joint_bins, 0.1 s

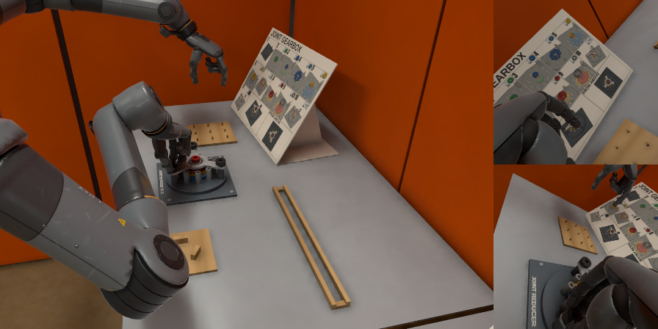R joints 33 29 -63 124 17 -79 47, 431 70 74, 0 1 -100, 80 59 0, 14, tips 12 31 122, 25 61 124, 6 62 124, -14 43 56. L joints 69 79 -73 91 102 -44 -12, 659 321 164, 0 0 -100, -82 58 0, 45, tips 16 -4 124, 27 -88 125, 6 -44 75, -13 -41 67. Torso joints 641. Base. Camera 172 -708 559, 44 73 -52, 86 -51 0

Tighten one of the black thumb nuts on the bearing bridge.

128 128 128 128 128 128 128 2 128 128 128 128 128 128 128 128 128 128 128 128 128 128 128 128 128 128 128 120 128 128 128 128 128 128 128 128 128 128 128 128 128 128 128 128
